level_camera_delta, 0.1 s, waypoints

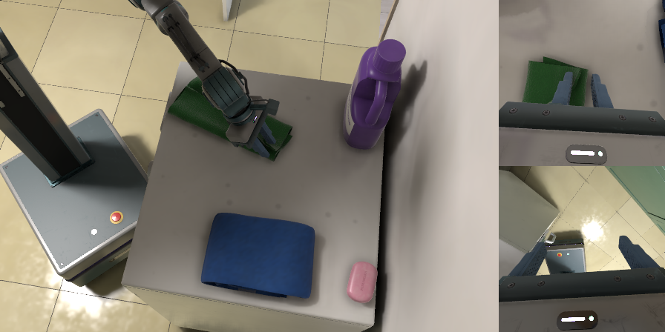R -387 838 -61, 0 100 0, -81 0 -59, 110. L 42 1022 507, 45 87 -20, -40 0 -92, 28. Camera 1922, 0 91 41, 100 0 0

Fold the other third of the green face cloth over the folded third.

R500500500 L479485536503513505500
